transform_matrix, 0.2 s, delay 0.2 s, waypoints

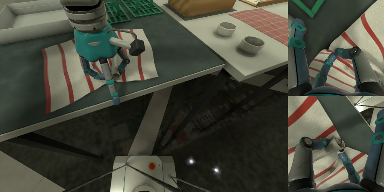R 360 92 10, 3 1 -100, -34 94 0, 25, tips 0 -22 120, 89 0 115, 0 16 120, -87 0 116. L 562 171 52, 3 1 -100, 34 -94 0, 0, tips 0 6 120, 77 0 121, 0 -6 120, -76 0 122. Base. Head 0 56. Camera 147 0 226, 56 0 -83, 0 -100 0
right matrix: -0.938 -0.344 0.033 0.360 -0.344 0.939 0.010 0.092 -0.034 -0.002 -0.999 0.010; gripper: 0.025; thumb: 0.000 -0.022 0.120; index: 0.089 0.000 0.115; middle: 0.000 0.016 0.120; ring: -0.087 0.000 0.116
left matrix: 0.938 0.344 0.032 0.562 0.344 -0.939 0.012 0.171 0.034 0.000 -0.999 0.052; gripper: 0.000; thumb: 0.000 0.006 0.120; index: 0.077 0.000 0.121; middle: 0.000 -0.006 0.120; ring: -0.076 0.000 0.122
base: 0.000 0.000 0.000
head: 0.001 0.978

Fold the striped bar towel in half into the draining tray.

right matrix: -0.938 -0.346 0.035 0.360 -0.346 0.938 0.016 0.091 -0.038 0.003 -0.999 0.005; gripper: 0.053; thumb: 0.000 -0.033 0.123; index: 0.096 0.000 0.109; middle: 0.000 0.034 0.123; ring: -0.096 0.000 0.108
left matrix: 0.938 0.344 0.032 0.563 0.344 -0.939 0.011 0.171 0.034 0.000 -0.999 0.052; thumb: 0.000 -0.014 0.104; index: 0.077 0.000 0.122; middle: 0.000 0.024 0.094; ring: -0.077 0.000 0.121
head: 0.008 0.965
